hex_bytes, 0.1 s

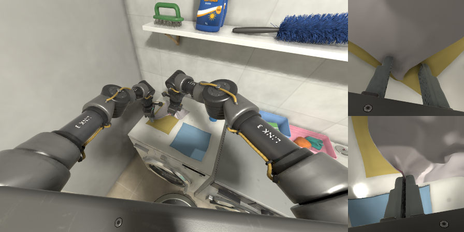R -5 586 510, -10 99 12, 40 -7 91, 3. L -161 683 551, 8 100 -1, -11 0 -99, 39. Base. Head 5 50. Camera 1008, 0 77 64, 100 0 0

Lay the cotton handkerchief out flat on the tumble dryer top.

800800800800800800F62800800800800800800AFA800800800800800
